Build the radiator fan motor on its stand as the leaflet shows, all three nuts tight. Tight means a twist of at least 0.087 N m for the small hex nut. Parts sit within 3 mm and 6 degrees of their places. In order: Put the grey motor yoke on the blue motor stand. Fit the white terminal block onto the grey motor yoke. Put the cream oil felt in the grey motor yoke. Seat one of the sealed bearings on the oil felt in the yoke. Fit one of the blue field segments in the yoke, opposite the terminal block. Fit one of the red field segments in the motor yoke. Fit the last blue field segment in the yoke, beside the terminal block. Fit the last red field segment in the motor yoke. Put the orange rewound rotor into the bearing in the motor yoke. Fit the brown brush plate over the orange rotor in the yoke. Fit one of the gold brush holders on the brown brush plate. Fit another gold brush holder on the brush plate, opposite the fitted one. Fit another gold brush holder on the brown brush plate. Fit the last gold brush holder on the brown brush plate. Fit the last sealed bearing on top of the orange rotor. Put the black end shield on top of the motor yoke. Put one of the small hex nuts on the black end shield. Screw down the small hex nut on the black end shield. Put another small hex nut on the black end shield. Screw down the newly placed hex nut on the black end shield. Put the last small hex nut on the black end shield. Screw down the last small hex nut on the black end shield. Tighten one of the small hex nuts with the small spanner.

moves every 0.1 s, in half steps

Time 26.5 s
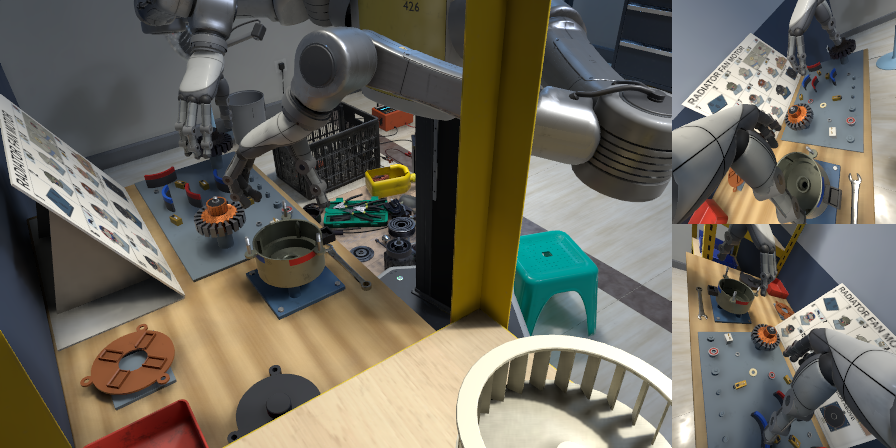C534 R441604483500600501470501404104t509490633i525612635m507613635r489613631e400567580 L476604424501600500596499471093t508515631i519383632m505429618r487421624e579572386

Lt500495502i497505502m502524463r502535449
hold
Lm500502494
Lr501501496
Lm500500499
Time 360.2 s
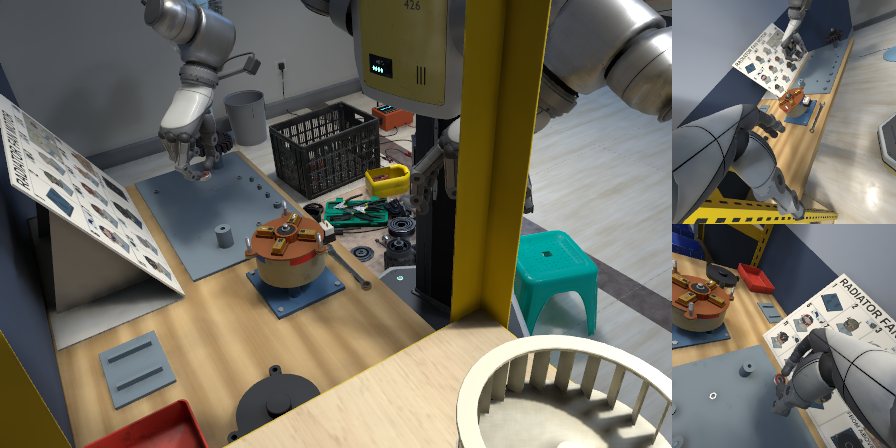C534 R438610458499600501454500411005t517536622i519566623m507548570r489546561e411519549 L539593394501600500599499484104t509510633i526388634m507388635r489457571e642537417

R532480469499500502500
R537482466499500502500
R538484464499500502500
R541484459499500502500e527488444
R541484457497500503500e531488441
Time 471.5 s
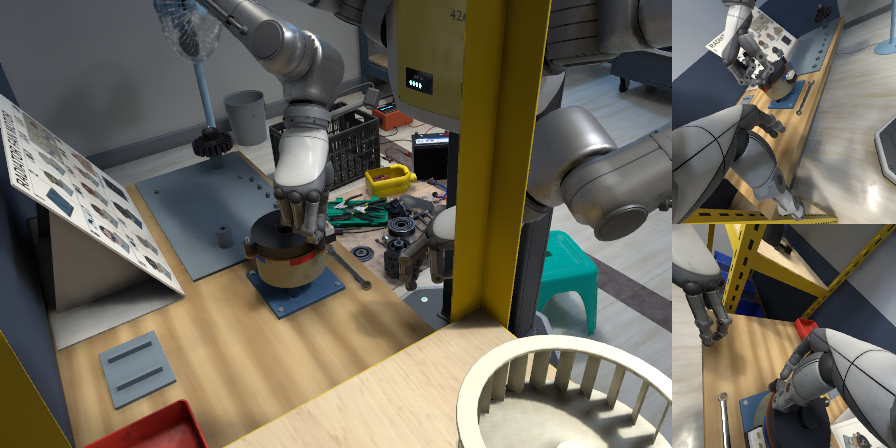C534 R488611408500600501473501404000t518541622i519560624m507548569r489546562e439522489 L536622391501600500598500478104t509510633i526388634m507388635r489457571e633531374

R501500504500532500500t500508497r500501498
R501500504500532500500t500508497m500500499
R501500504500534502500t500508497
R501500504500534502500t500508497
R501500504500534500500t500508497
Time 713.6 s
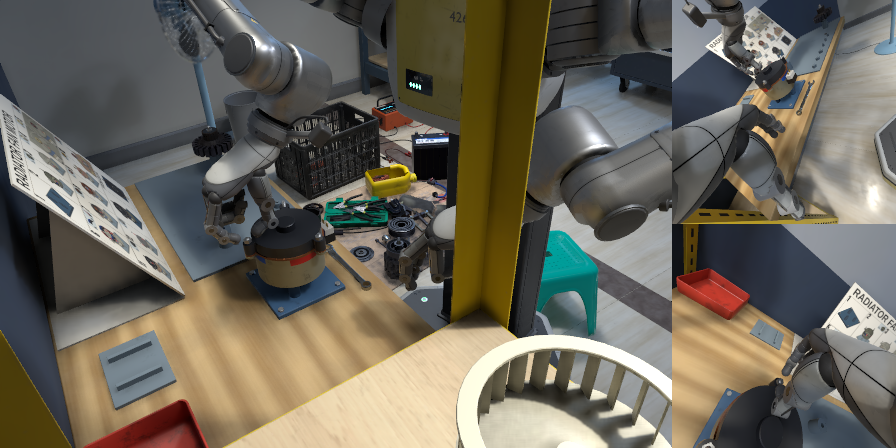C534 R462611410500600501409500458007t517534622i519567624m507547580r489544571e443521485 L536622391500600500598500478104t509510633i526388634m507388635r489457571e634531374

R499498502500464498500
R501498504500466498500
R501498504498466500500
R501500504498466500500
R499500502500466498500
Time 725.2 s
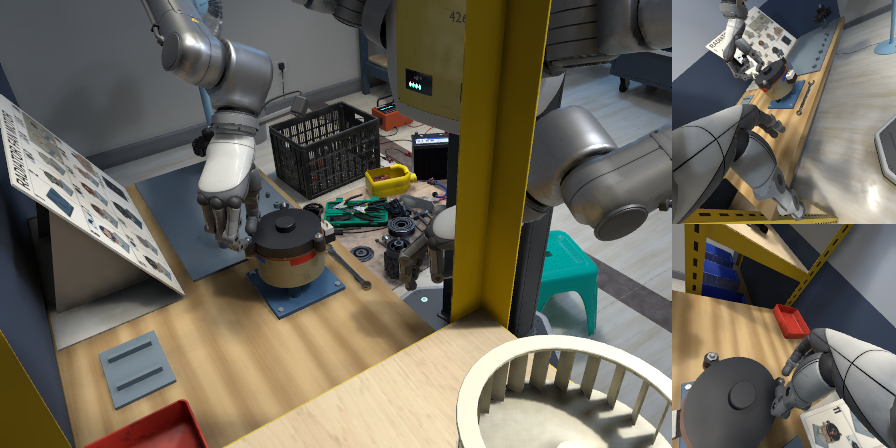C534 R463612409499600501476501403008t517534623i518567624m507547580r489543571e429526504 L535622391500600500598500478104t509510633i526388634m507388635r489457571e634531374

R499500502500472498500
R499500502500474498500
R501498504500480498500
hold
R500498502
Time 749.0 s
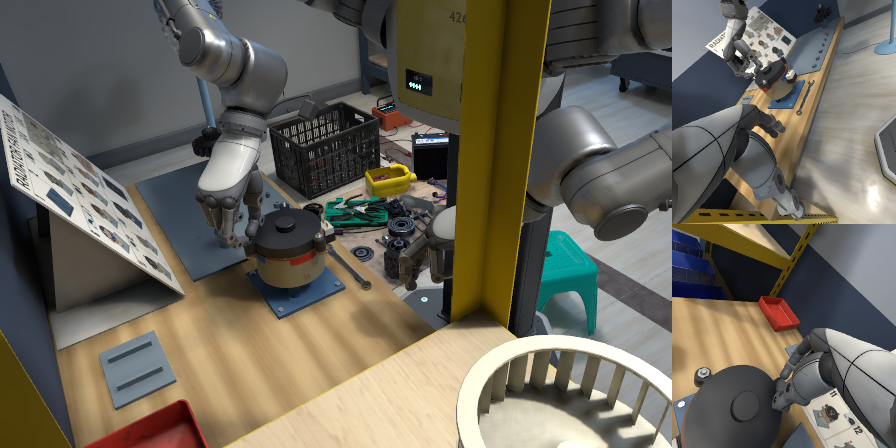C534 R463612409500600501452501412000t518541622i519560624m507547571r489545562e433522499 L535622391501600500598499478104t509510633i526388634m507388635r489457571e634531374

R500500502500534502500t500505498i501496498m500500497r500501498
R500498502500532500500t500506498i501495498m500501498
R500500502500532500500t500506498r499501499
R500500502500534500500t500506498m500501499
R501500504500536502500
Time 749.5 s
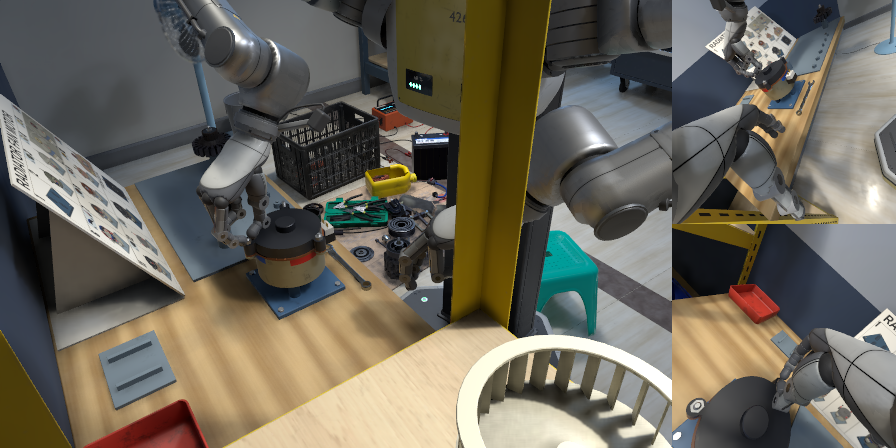C534 R462612409501600501427501432000t518540622i519560624m507549568r489546560e438520493 L536622391501600500598500478104t509510633i526388634m507388635r489457571e634531374

R500500502500536502500
R500500502500534500500
R500500502500534500500
R500500502500536500500
R500500502500536500500t501507498
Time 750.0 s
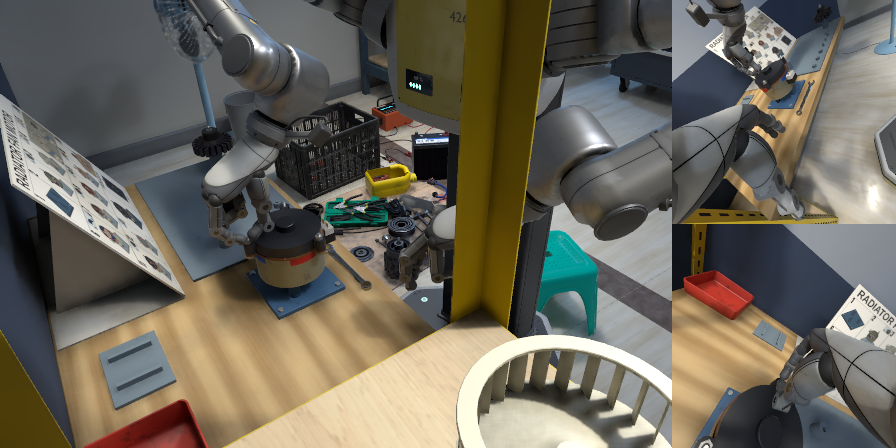C534 R462612409500600500408501461000t518541622i519559624m507549568r488546560e443520485 L536622391501600500598500478104t509510633i526388634m507388635r489457571e634531374

R501498504500536500500t501507498
R503500503500534500500t501507498
R500500502502534500500i501494497
R500500502502534500500
R500502502500534500500t501507498
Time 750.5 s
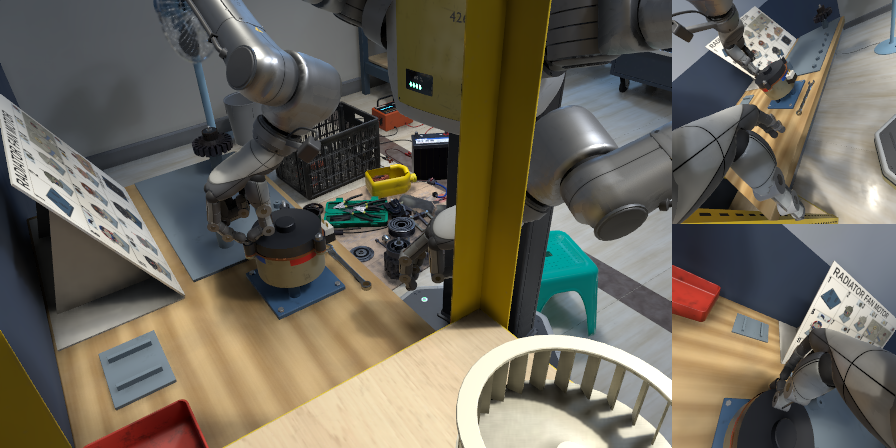C534 R462612410501600501400501493000t518542623i519559623m507549568r488546560e448522479 L536622391501600500598500478104t509510633i526388634m507388635r489457571e634531374

R500502502500534500500
R500502502500534500500
R500502502500532500500
R500502502500532500500e519510477
R500502502500530500500e517512479
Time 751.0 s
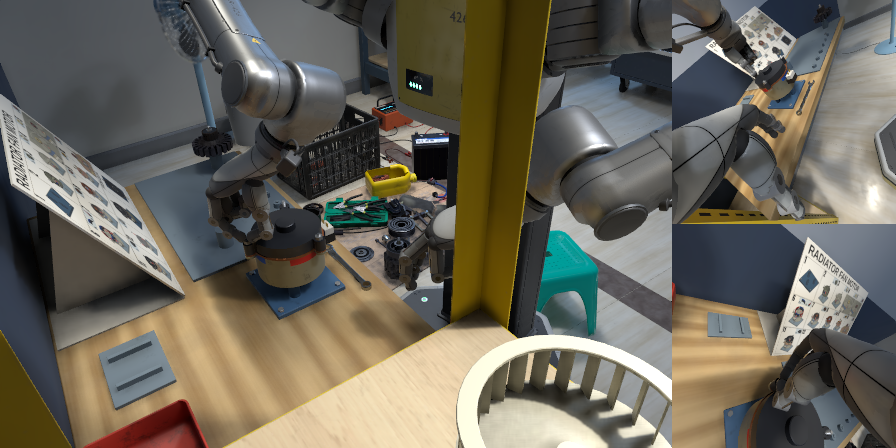C534 R462612410501600500403500524000t518542623i519559623m507549568r488546560e452524473 L536622391501600500598500478104t509510633i526388634m507388635r489457571e633531374

R501502504500530500500
R501502504500530500500
R500502502502528500500
R500502502500528500500
R500502502500526498500
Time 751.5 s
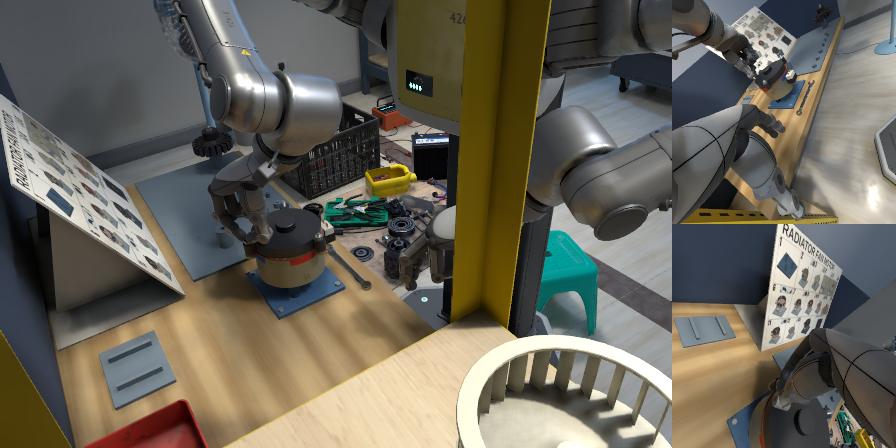C534 R463612410500600500413500550000t518542623i519559624m507549568r488546560e455527470 L536622391500600500598500478104t509510633i526388634m507388635r489457571e634532374

R501502504500514498500
R501502504500504500500
hold
hold
R501498504
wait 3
Rt500504498i500497498
Rt500501500i500499500
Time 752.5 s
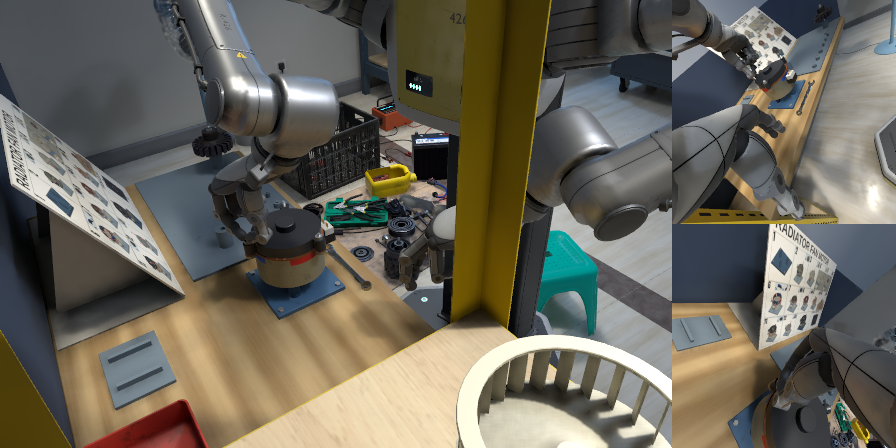C534 R463612410501600500415500553000t518542623i519560624m507549568r488546560e455528469 L536622391500600500598500478104t509510633i526388634m507388635r489457571e634532374

Rt500499500i500501500
hold
Rt500498500i500502500
Rt500496500i500503500m500499502r500499502
Rt499494500i499506500m500499506r500499505
Rt499493499i499506500m500500506r501497507
Rt499496499m500500507r501498507
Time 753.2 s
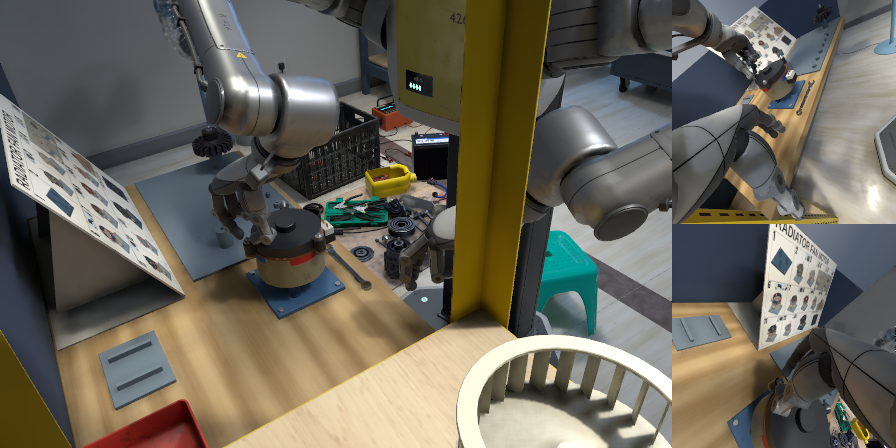C534 R463612410501600500415500553006t517535622i518567624m507548574r489544566e455528469 L536622391501600500598500478104t509510633i526388634m507388635r489457571e634532374

Rm500500503r501499506
R499500502500496500500m500500502
R499500502500486500500m500500502
R499500504500476500500
R501500504500472500500m500500502
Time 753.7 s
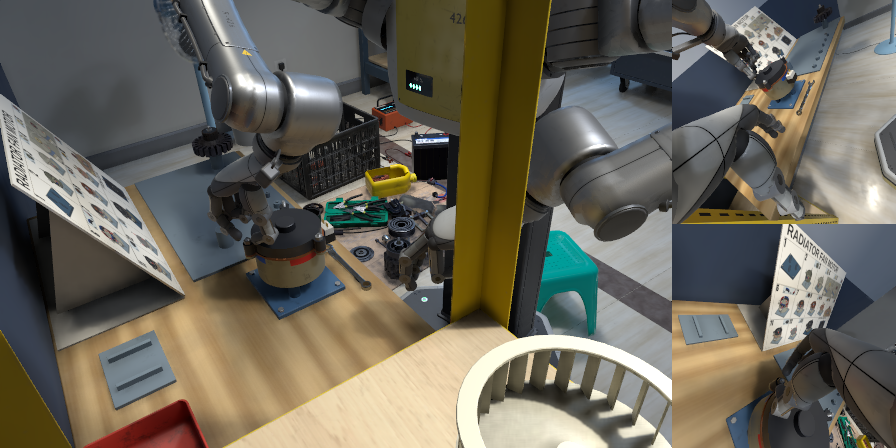C534 R462612410500600501409500542007t517534622i518568624m507547578r490543571e454527470 L536622391501600500598500478104t509510633i526388634m507388635r489457571e634532374

R501498504500472500500m500500502
R500498502498470499500
R500498502498470499500m500500502
R499496504500470500500
R499496504500468500500
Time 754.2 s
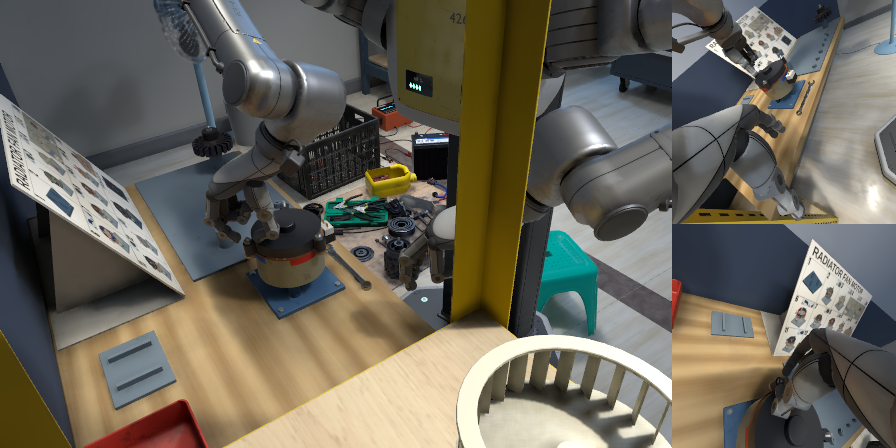C534 R463612410501600501401501514007t517534622i518568624m507547580r490543571e452524474 L535622391501600500598500478104t509510633i526388634m507388635r489457571e634532374

R499498502500466500500
R500498502500466500500
R501498504498468500500
R499496504498468500500
R499496502500466500500
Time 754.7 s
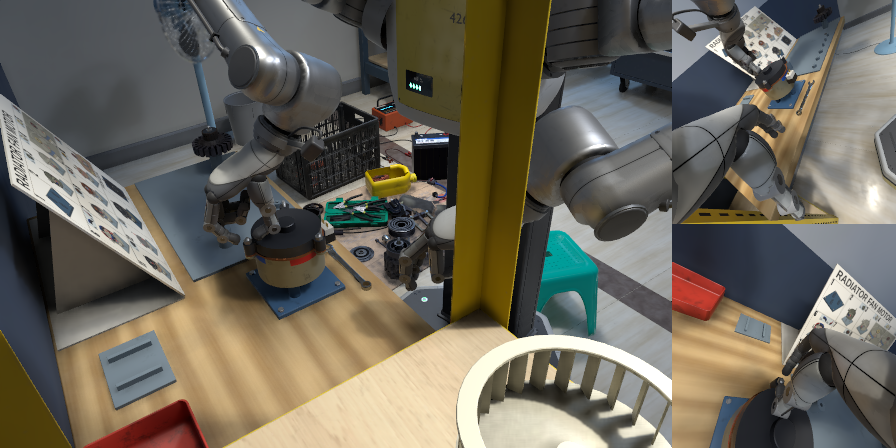C534 R462612410500600501402500482007t517534622i518568624m507547580r490543571e448521479 L536622391500600500598500478104t509510633i526388634m507388635r489457571e634532374

R499496502500466500500
R501498504500466500500
R500498502500466498500
R499498502498464499500
R499498502498464500500
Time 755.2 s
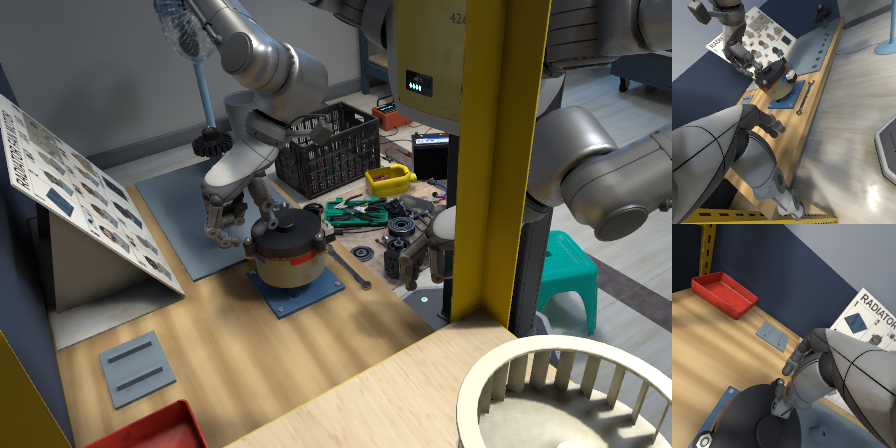C534 R462612409500600501413500450007t517534622i518568624m507547580r490543571e443520486 L536622391500600500598500478104t509510633i526388634m507388635r489457571e634532374

R499498504500466500500
R499498502500466500500
R499498502500466498500
R500498502500466498500e482504525
R500498502498466499500e484504525
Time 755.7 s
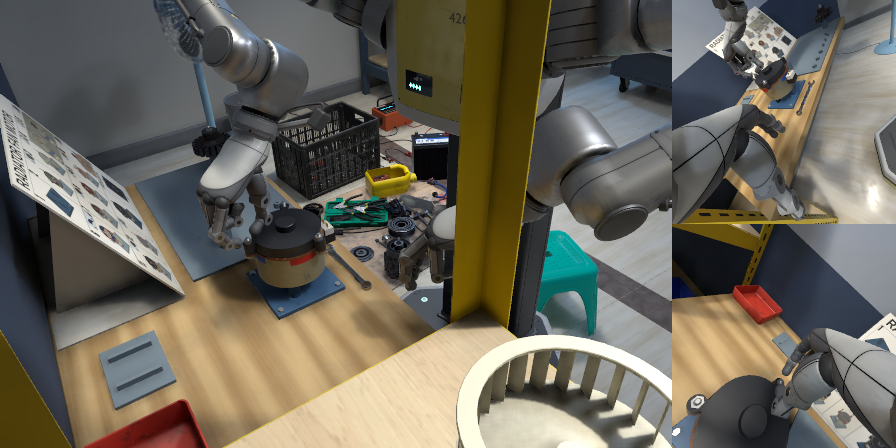C534 R463612409500600501434501425007t517534622i518568624m507547580r490543571e438521493 L535622391500600500598500478104t509510633i526388634m507388635r489457571e634532374

R499498504498466500500
R499500504500466500500
R499500502500468498500
R500500502500468498500
R500498502500468498500
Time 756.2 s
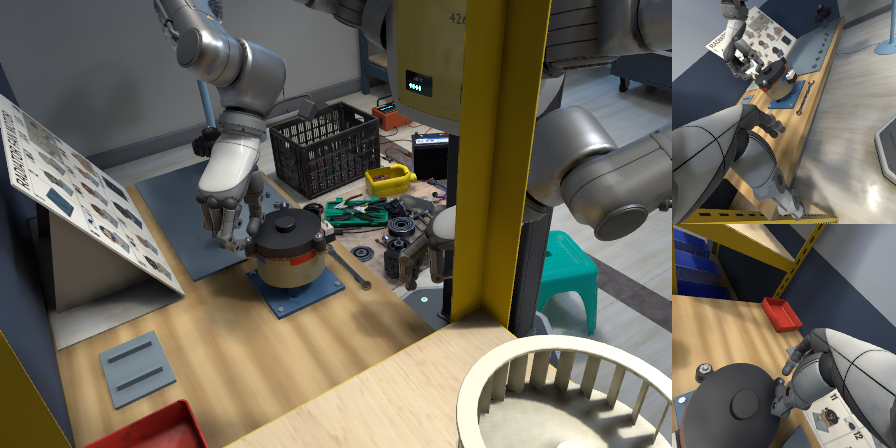C534 R463612409499600501461501408007t517534622i518568624m507547580r490543571e433523500 L535622391500600500598500478104t509510633i526388634m507388635r489457571e634532374

R500498502498470499500
R500498502498470499500
R501500504500470500500
R499498502500472500500
R499498502500474498500
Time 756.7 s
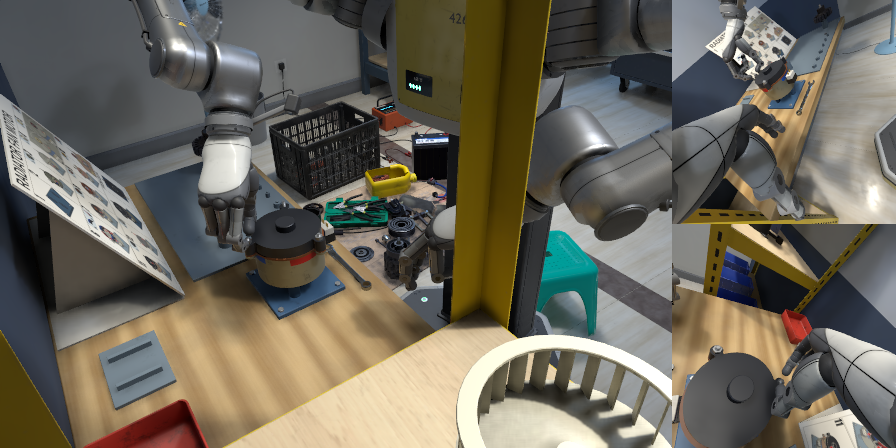C534 R463612409499600501488501401007t517534622i518568624m507547580r490543571e429527505 L536622391500600500598500478104t509510633i526388634m507388635r489457571e634532374

R500498502500478498500
hold
hold
hold
Rt500502500i500497500
Rt501504500i501495500
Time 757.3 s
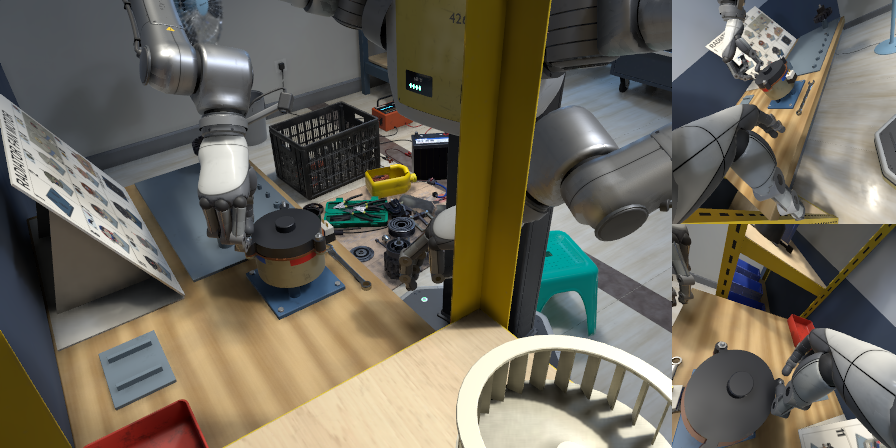C534 R463612409499600501496501400006t517535622i518567624m507547580r490543571e427529507 L536622391500600500598500478104t509510633i526388634m507388635r489457571e634532374

Rt501504500i501495500
R501500504498498500500t501504500i501495500
Rt500504500i500495500
R499498502500500500500t500504500i500495500
Rt500499500i500495500
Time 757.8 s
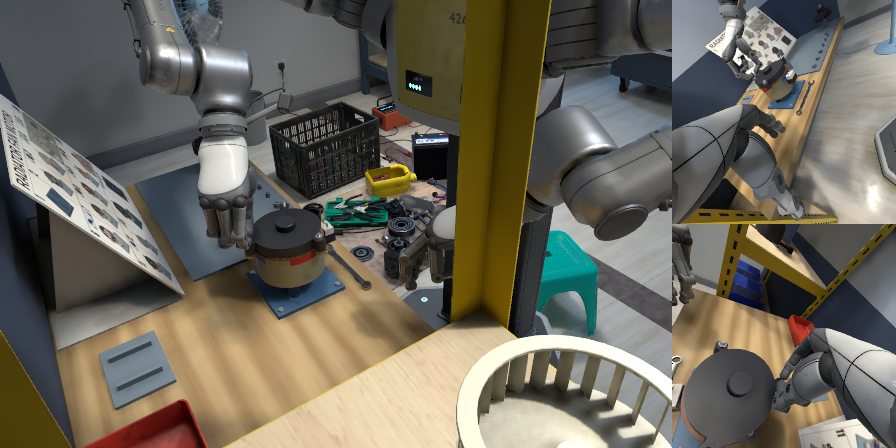C534 R463612409499600500496500400000t518540623i519559624m507547580r490543571e427530507 L536622391500600500598500478104t509510633i526388634m507388635r489457571e634532374

Rt500502499i500498498
Rt501505498i501496497m500500497r500500498
Rt501506498i501496497r500500497
R501498504t501506498i501495498m500500496
Rm500500497r500500497
Rm500500497r500500497
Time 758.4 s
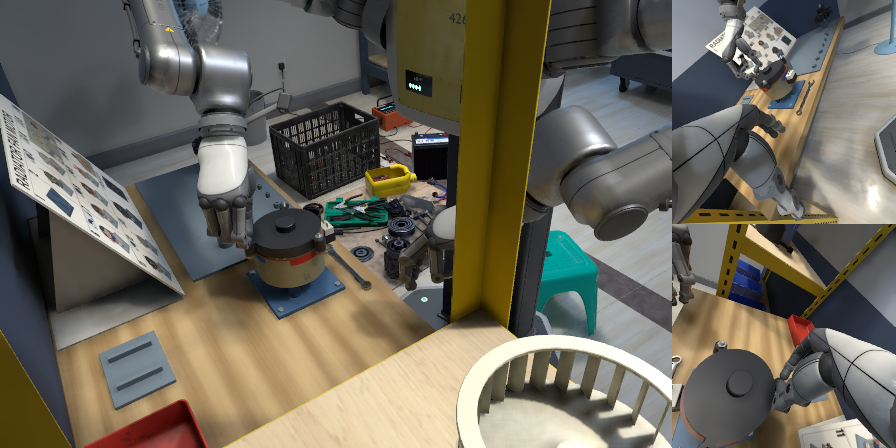C534 R463612409499600501496501400000t518540622i519559624m507548576r490543568e427530507 L535622391501600500598500478104t509510633i526388634m507388635r489457571e634532374

Rm500500497r500500497
Rm500500497r500500497
hold
Rm500500497r500501497
R501500504500504500500
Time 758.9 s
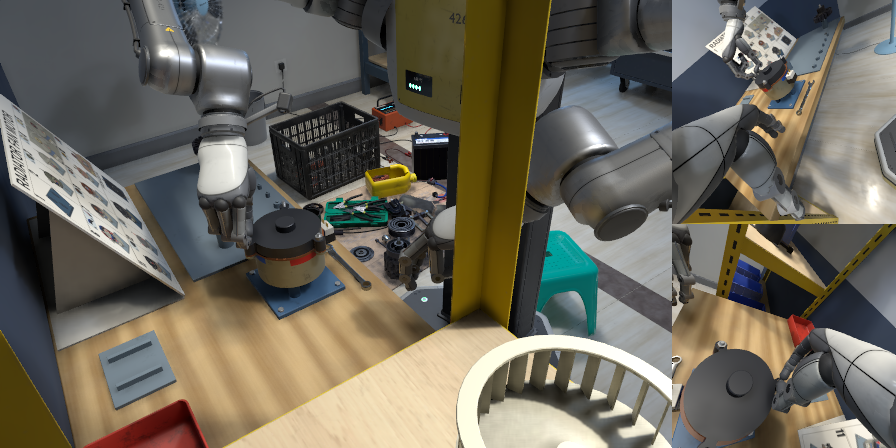C534 R463612409499600500496500400000t518540622i519559624m507548571r490544563e427530507 L535622391501600500598500478104t509510633i526388634m507388635r489457571e634532374

R501500504500514500500m500500497e511484487
R501500504500524500500m500501497r499501498
R503498503500528500500
R503500503500528500500
R501500504500530500500t501506498r500502499
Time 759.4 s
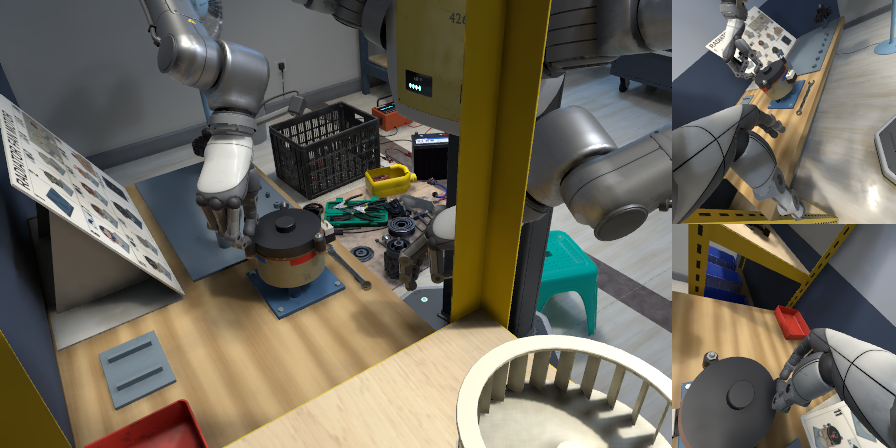C534 R463612409500600501473501404000t518540622i519559624m507549568r489545560e430524504 L535622391501600500598500478104t509510633i526388634m507388635r489457571e634532374

R501500504500532502500
R501500504500532502500
R501500504500532500500
R501500504500532500500
R503500503500532500500
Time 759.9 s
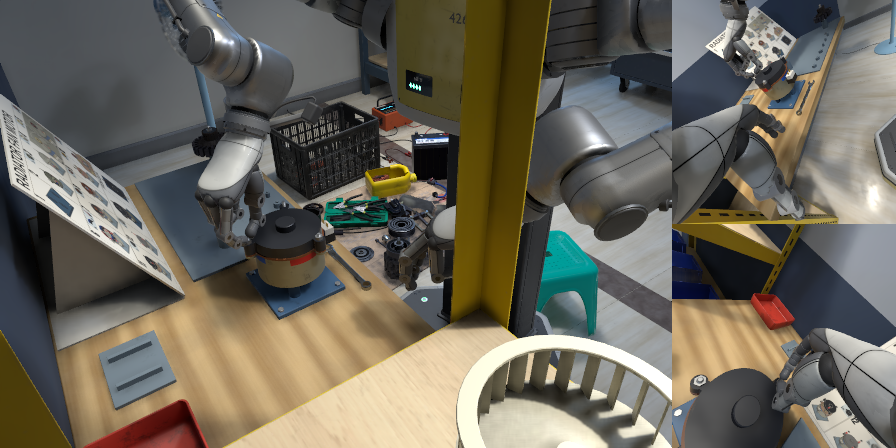C534 R462612409500600500445500417000t518540622i519559624m507549568r489547560e434521498 L535622391501600500598500478104t509510633i526388634m507388635r489457571e634532374

R503500503500534500500
R503498503500534502500
R503498503502534501500
R502498501502534500500
R500500502500536500500e523496467
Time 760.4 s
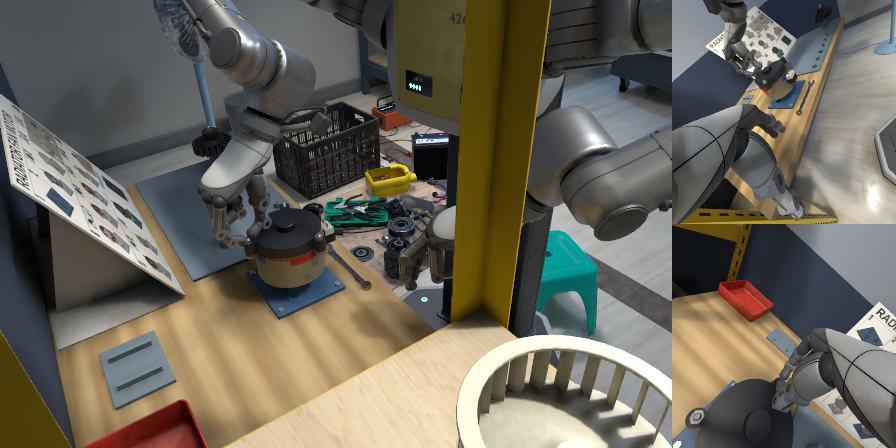C534 R462612409500600501421501439000t518540622i519559624m507549568r489547560e440520491 L535622391501600500598500478104t509510633i526388634m507388635r489457571e634532374

R500500502500536500500
R503500503500534500500
R503500503500534500500
R503500503500536500500
R502500501500536500500
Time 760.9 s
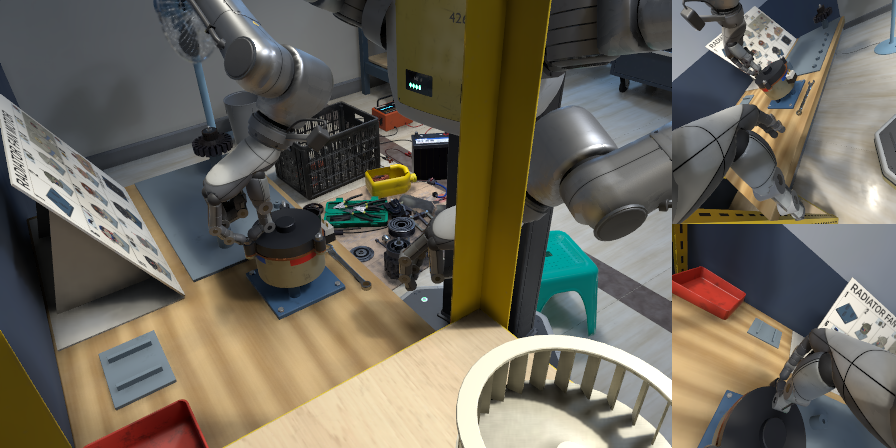C534 R462612410501600500405501469000t518540622i519560624m507549568r489547560e445520483 L535622391501600500598500478104t509510633i526388634m507388635r489457571e634532374

R502500501500534500500
R502500501500534500500
R501500504502534500500t500506498i501494497
R501502504502534500500t500504499
R500504502500534500500t500504499
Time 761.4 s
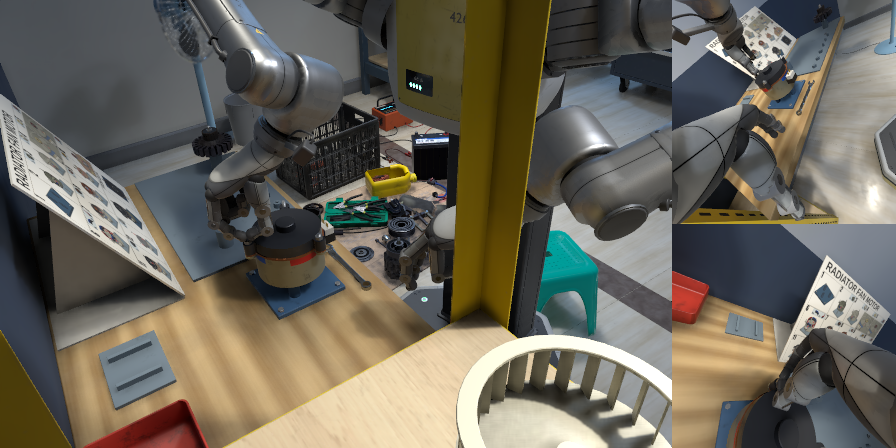C534 R462612410500600500400500502000t518543621i520556622m507549568r489547560e450522477 L536622391501600500598500478104t509510633i526388634m507388635r489457571e634532374

R500504502500532500500t500504499
R501504504500532500500t500504499
R501504504500532500500t500504499
R500504502501530498500t500504499
R502504501501530498500
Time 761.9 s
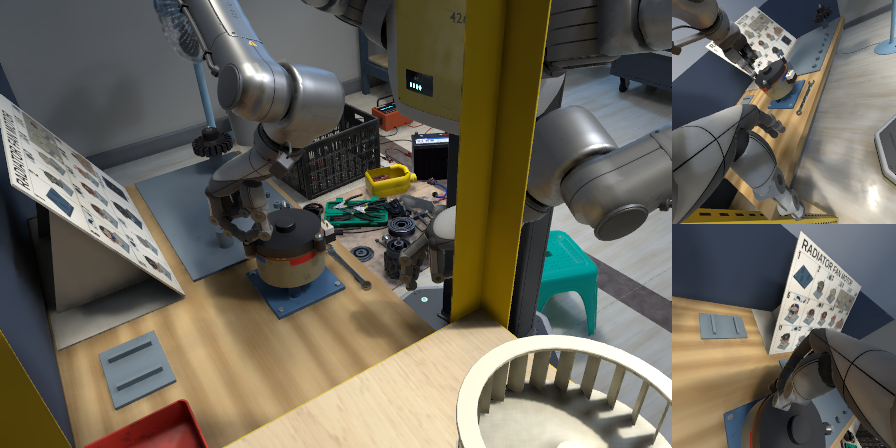C534 R462612410501600500405501531000t518543622i520556622m507549568r489547560e453525473 L536622391501600500598500478104t509510633i526388634m507388635r489457571e634532374

R502504501500530500500
R502504501500528500500t500504499
R503502503500526500500t500504499
R503502503500522500500t500504499
hold
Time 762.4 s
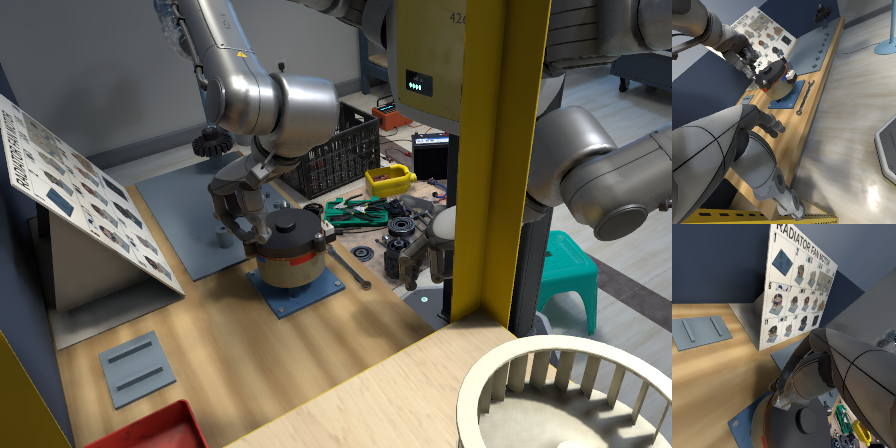C534 R462612410500600500415500553000t519543622i520557623m507549568r489547560e455528469 L536622391501600500598500478104t509510633i526388634m507388635r489457571e634532374

Ri501495498
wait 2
Rt500502499i500497499
R500504502t500501500i499500500m500500501r500499501
Rt500499500i500502500m500499502r500499502
Rt500498500
